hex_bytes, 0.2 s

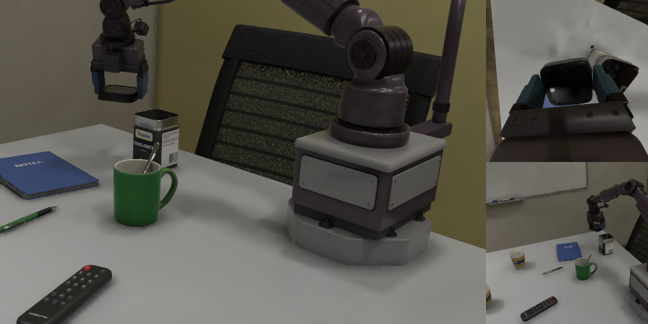R -231 324 1443, 4 96 26, 99 1 -16, 81. Camera 479, 2 31 95, 100 -7 0

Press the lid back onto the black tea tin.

7CF9407B37887FA9853E8
